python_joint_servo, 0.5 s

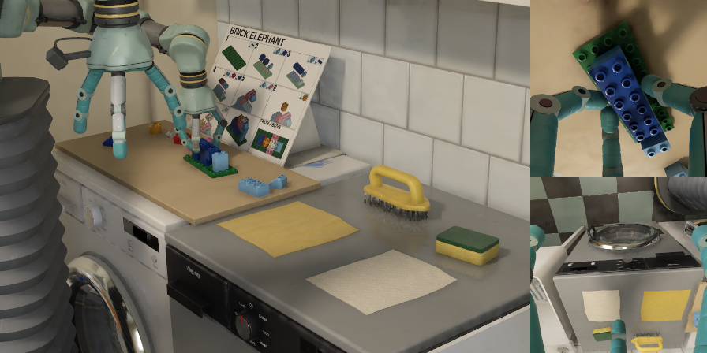R joints -22 126 26 111 -87 92 96, 401 -376 318, 0 0 -100, 0 100 0, 142, tips 0 -82 147, 71 41 147, -71 41 147. L joints 72 60 -85 104 -137 98 43, 471 361 57, 5 6 -100, 88 46 8, 29, tips 0 33 146, 11 -15 140, -7 -15 140. Torso joints 430. Base. Camera 554 -1562 664, 3 94 -34, 100 -4 -3
right.servo_j([-0.392, 2.199, 0.445, 1.945, -1.515, 1.607, 1.670])
right.gripper.move(0.142)
right.move_thumb(0.000, -0.082, 0.147)
right.move_index(0.071, 0.041, 0.147)
right.move_middle(-0.071, 0.041, 0.147)
left.servo_j([1.255, 1.046, -1.492, 1.822, -2.384, 1.716, 0.758])
left.gripper.move(0.029)
left.move_thumb(0.000, 0.033, 0.146)
left.move_index(0.011, -0.015, 0.140)
left.move_middle(-0.007, -0.015, 0.140)
torso.move(0.430)
base.move(0.000, 0.000, 0.000)

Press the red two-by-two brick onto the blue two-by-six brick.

left.servo_j([1.321, 1.115, -1.437, 1.838, -2.358, 1.855, 0.933])
left.gripper.move(0.061)
left.move_thumb(0.000, 0.040, 0.147)
left.move_index(0.033, -0.020, 0.146)
left.move_middle(-0.033, -0.020, 0.146)
